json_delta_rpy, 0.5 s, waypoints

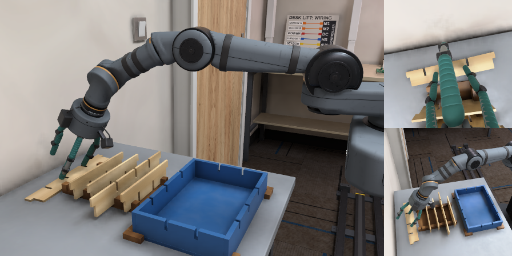R 866 151 40, 53 3 -85, 48 -84 26, 90. Base. Camera 172 799 447, 40 -86 -32, -90 -43 0

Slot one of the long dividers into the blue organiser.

{"arm": {"position": {"x": -0.4, "y": 0.8, "z": -12.6}, "rotation": {"roll": 0.3, "pitch": 0.0, "yaw": -0.5}, "grip": 0.71}, "base": {"forward": 0.0, "left": -0.5, "turn_left": 0.0}}
